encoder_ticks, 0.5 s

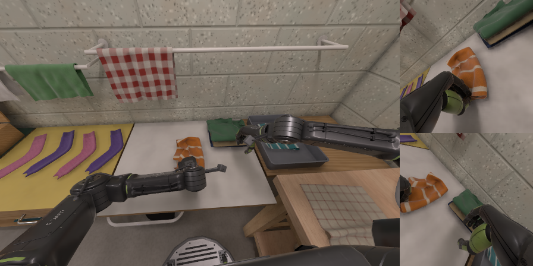R joints 98 72 -108 129 53 -55 58, 437 -245 142, 3 2 -100, 98 21 4, 37, tips 15 21 124, 21 73 125, 4 73 125, -12 73 122, -28 75 109. L joints 54 13 -88 108 12 -101 95, 416 -21 14, 8 2 -100, -99 -14 -8, 0, tips 16 -44 121, 21 -56 124, 4 -58 124, -12 -56 121, -28 -57 110. Torso joints 436. Base. Head -8 45. Camera 102 -13 588, 70 -10 -71, -14 -99 0
3166,2864,815,3514,2648,1425,2711,37,15,21,124,21,73,125,4,73,125,-12,73,122,-28,75,109,2657,2194,1048,3275,2190,898,3130,0,16,-44,121,21,-56,124,4,-58,124,-12,-56,121,-28,-57,110,436,0,0,2048,1957,2560

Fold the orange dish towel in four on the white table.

3166,2864,815,3515,2648,1424,2712,37,15,21,124,21,72,125,4,73,125,-12,73,122,-28,76,109,2661,2200,1052,3291,2195,891,3124,0,17,-55,117,20,-49,122,4,-55,123,-12,-54,121,-28,-56,109,436,0,0,2048,1955,2561
